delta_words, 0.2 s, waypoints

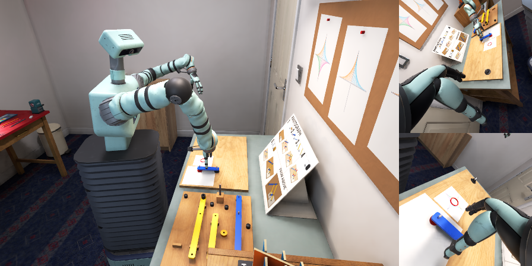R 11 656 949, -1 100 -1, 15 1 99, 81, tips 13 -10 103, 18 89 104, 3 89 105. L -45 461 1476, 0 100 0, -57 0 82, 81, tips 13 10 103, 18 -89 104, 3 -90 105. Base. Camera 734, -2 46 89, 100 5 0

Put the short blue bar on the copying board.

R down 3 tipaway 0 close 5t500507501i500492501m500493500 L right 0 B500500500
